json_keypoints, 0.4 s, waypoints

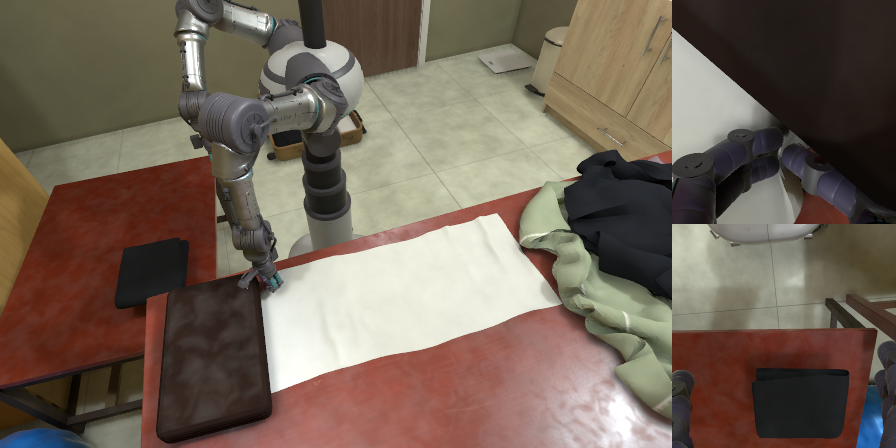R 273 40 861, 0 0 -100, 0 100 0, 83, tips 0 -50 96, 8 49 97, -8 49 97. L 221 364 749, 0 0 -100, 57 -82 0, 0, tips 0 5 92, 8 -6 94, -8 -7 94. Camera 167 888 1472, -14 -66 -74, -95 29 -8
{"right": {"points": [272.6, 39.6, 980.6, 272.8, -12.0, 860.6, 272.7, 91.2, 860.7], "thumb": [0.0, -49.8, 96.1], "index": [7.6, 49.0, 96.9], "middle": [-7.6, 49.0, 96.9]}, "left": {"points": [221.7, 363.6, 868.6, 226.9, 355.7, 748.6, 215.4, 372.1, 748.7], "thumb": [0.0, 4.9, 92.2], "index": [7.6, -6.0, 94.1], "middle": [-7.6, -6.6, 94.1]}}

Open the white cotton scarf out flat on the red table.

{"right": {"points": [272.7, 39.6, 980.5, 272.9, -11.9, 860.5, 272.8, 91.3, 860.5]}, "left": {"points": [205.4, 375.9, 880.6, 210.7, 368.1, 760.6, 198.8, 384.2, 760.7], "thumb": [0.0, 0.8, 91.5], "index": [7.6, -2.0, 94.1], "middle": [-7.6, -2.6, 94.1]}}
